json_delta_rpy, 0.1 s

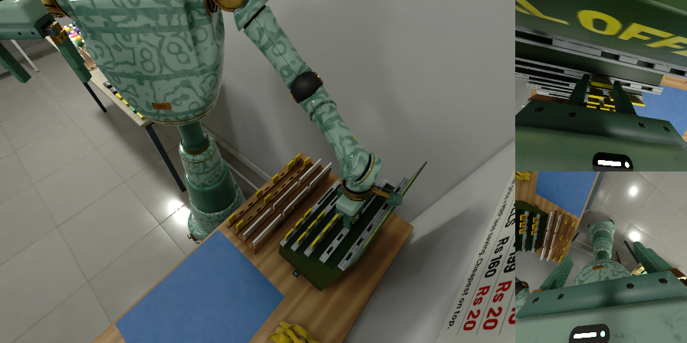R 342 -64 714, 0 0 -100, 0 -100 0, 110. L 443 579 321, 17 18 -97, 74 -67 0, 43. Base. Camera 728 337 959, -57 -4 -82, -3 100 -3

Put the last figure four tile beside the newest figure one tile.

{"left": {"position": {"x": -0.3, "y": -0.1, "z": 1.0}, "grip": 0.45}}
